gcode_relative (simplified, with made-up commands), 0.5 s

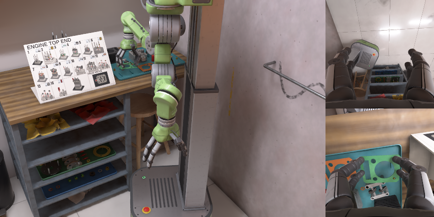R 214 -414 872, 3 16 -99, 94 33 8, 64, tips 18 -43 147, 18 37 147, -18 51 147, -18 -47 147. L 95 469 924, 0 0 -100, 93 37 0, 126, tips 18 74 147, 18 -74 147, -18 -74 147, -18 74 147. Base. Camera 225 1472 1782, -10 -84 -54, -99 10 2

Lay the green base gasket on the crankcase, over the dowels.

T1 G91 G1 X37.9 Y-57.8 Z28.7 A0.7 B-0.2 C-34.9 S63.7
